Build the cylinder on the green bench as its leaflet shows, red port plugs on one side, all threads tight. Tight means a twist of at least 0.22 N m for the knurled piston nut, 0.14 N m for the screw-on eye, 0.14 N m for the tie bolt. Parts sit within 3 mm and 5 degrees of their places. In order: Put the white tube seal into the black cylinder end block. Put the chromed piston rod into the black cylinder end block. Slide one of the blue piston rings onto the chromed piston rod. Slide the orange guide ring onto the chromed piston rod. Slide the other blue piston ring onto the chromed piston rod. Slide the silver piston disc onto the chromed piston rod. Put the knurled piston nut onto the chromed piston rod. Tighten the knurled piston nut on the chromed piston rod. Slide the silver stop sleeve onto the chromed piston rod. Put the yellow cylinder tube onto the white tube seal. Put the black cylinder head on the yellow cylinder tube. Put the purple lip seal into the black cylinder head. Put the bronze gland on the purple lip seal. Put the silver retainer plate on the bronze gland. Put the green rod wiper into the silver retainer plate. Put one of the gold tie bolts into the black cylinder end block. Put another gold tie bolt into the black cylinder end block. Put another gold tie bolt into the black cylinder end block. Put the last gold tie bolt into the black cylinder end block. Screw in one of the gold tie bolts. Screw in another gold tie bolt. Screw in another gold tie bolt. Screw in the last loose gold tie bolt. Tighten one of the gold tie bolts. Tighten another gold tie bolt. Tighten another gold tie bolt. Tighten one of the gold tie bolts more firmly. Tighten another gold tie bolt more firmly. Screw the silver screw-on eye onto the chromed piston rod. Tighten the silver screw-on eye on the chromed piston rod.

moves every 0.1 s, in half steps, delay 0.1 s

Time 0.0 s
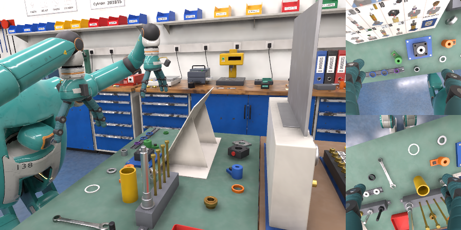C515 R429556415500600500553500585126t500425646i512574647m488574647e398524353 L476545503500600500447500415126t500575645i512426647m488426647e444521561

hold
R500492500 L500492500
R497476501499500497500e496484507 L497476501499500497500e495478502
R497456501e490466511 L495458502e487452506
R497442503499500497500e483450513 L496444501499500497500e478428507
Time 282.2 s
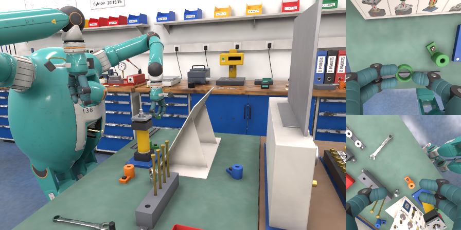C515 R429539425500600500444500583048t500467630i512532631m488532631e371496380 L475582540500600500458500409021t500522630i512484631m488483631e469490606

L481434426500506500500e511462436
L481436426500506500500
L481436426500508500500
L481436426499508502500
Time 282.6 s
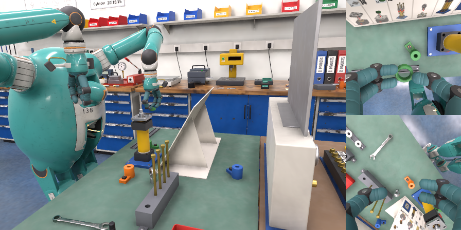C515 R429539425500600500444500583048t500467630i512532631m488532631e371496380 L470568524501600500454500411021t500522630i512484631m488483631e471482593

L481440424499508502500
L483450418500508500500e499472423
L484464410500506500500
L485482408500506500500
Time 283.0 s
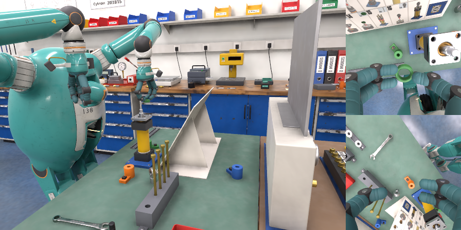C515 R429539425500600500444500583048t500467630i512532631m488532631e371496380 L466555507500600500448500414021t500522630i512484631m488483631e472475578

L487498413500506500500
L491508434498506499500
L495512458
L498508480
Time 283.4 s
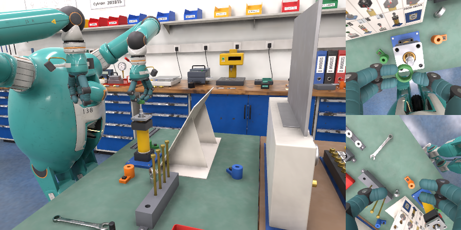C515 R429539425500600500444500583048t500467630i512532631m488532631e371496380 L463553490500600501445500416021t500522630i512484631m488483631e472476560

L499504496
hold
hold
hold
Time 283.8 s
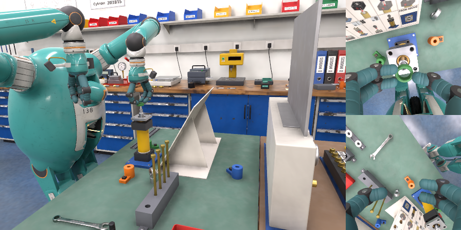C515 R429539425500600500444500583048t500467630i512532631m488532631e371496380 L463554486500600500444500417021t500522630i512484631m488483631e472477558

L500504500
L502508501
L502512501
L502512501
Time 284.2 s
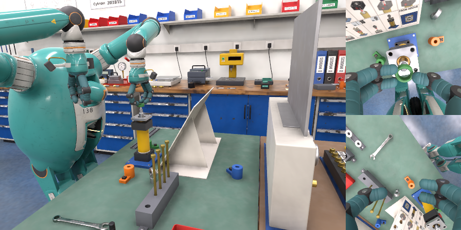C515 R429539425500600500444500583048t500467630i512532631m488532631e371496380 L463555486500600499444500417021t500522630i512484631m488483631e472477558

L501510503
L499510502
L500510500e499498496
L498510499
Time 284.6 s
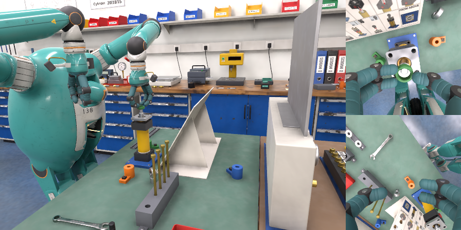C515 R429539425500600500444500583048t500467630i512532631m488532631e371496380 L463558486500600499444500417021t500522630i512484631m488483631e473478558

L500510500
L500508500
L499510502
L499510502
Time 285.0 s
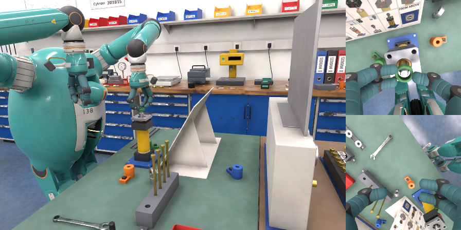C515 R429539425500600500444500583048t500467630i512532631m488532631e371496380 L463560486500600499444500417021t500522630i512484631m488483631e473478557

L500510500
L499510497
L498510499
L500510500
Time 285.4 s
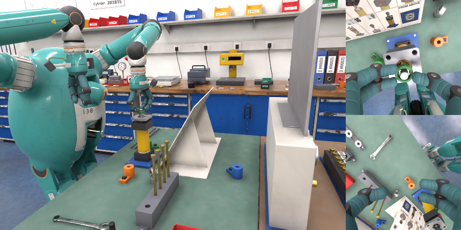C515 R429539425500600500444500583048t500467630i512532631m488532631e371496380 L463562486500600499444500417021t500522630i512484631m488483631e473479556

L500508500
hold
hold
L500506500
L500512500
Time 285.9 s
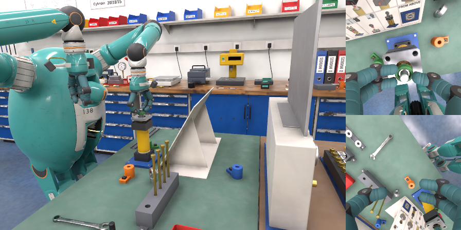C515 R429539425500600500444500583048t500467630i512532631m488532631e371496380 L463563486500600499444500417021t500522630i512484631m488484631e474480556

L500514500
L500510500
L500510500
L500510500
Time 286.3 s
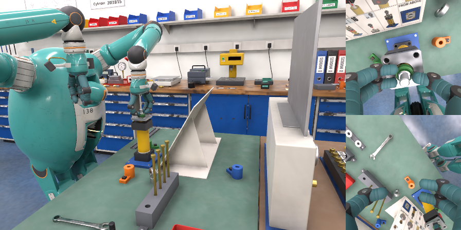C515 R429539425500600500444500583048t500467630i512532631m488532631e371496380 L463566486500600500444500417021t500522630i512484631m488484631e474481555

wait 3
Lt500496498i500503498m500503499
Lt500499500i500501500m500501500
Lt500502500i500498500m500498500
Lt500503500i500497500m500497500
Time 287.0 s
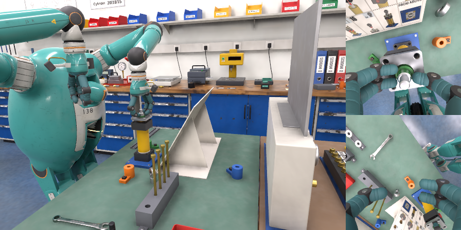C515 R429539425500600500444500583048t500467630i512532631m488532631e371496380 L463567486500600499444500417021t500522630i512484631m488483631e474482555

Lt500505500i500495500m500495500
Lt500508500i500489500m500489500
Lt500506500
Lt500503499i500493499
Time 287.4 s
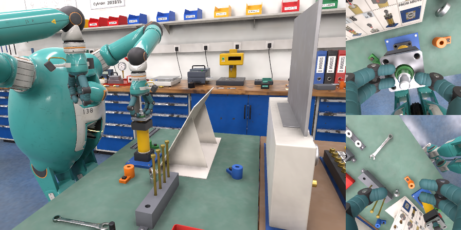C515 R429539425500600500444500583048t500467630i512532631m488532631e371496380 L463567486500600500444500417031t500527630i512479631m488478631e474482555

hold
Lm500499499
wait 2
L499500502
hold
